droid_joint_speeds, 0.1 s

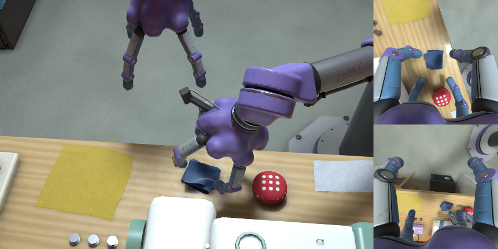R joints 46 -6 66 117 147 22, 708 -204 934, 0 0 -100, -19 98 0, 195, tips 0 -110 179, 109 0 179, 0 109 179, -109 0 179. L joints 43 -13 55 40 -103 116, 755 29 856, 18 -32 -93, -29 -92 26, 99, tips 0 59 179, 59 0 179, 0 -60 179, -59 0 179. Camera 1055 424 1639, -32 -50 -80, -82 57 -3

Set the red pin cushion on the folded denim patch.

[-0.01, -0.01, 0.02, -0.02, 0.02, -0.01, 0.00, 0.000, 0.000, 0.000, 0.000, 0.000, 0.000, 0.000, 0.000, 0.000, 0.000, 0.000, 0.000, -0.38, 0.11, 0.78, 0.33, -0.90, 0.41, 0.49, 0.000, 0.000, 0.000, 0.000, 0.000, 0.000, 0.000, 0.000, 0.000, 0.000, 0.000, 0.000]
